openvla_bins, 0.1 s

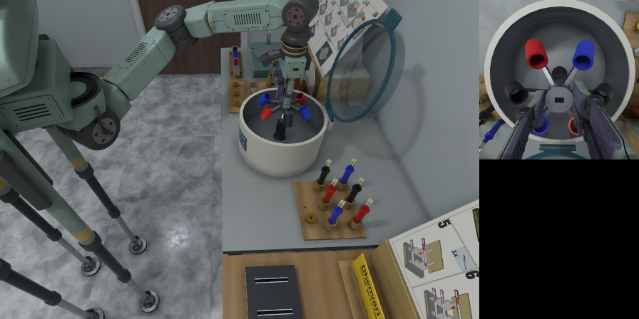R 136 -184 829, -1 64 77, -7 -77 64, 37. Base. Camera 732, 1 -64 -77

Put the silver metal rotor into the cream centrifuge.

128 129 129 128 129 127 47 128 128 128
